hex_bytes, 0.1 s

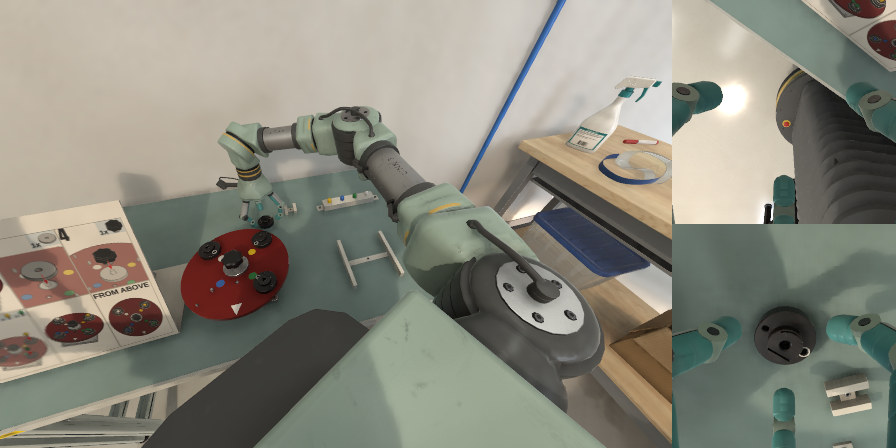R -223 493 494, 0 100 0, 53 0 85, 67, tips 0 -41 147, 36 20 147, -36 21 147. L -489 290 25, 0 100 0, 16 0 99, 94, tips 0 55 147, 48 -27 147, -48 -27 146. Base. Camera 530, 0 73 68, 100 0 0

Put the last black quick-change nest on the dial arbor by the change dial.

80180083A80080080096B8008198007ED7F98008127F0800800800800800800800563800800800800800800800800800800800800
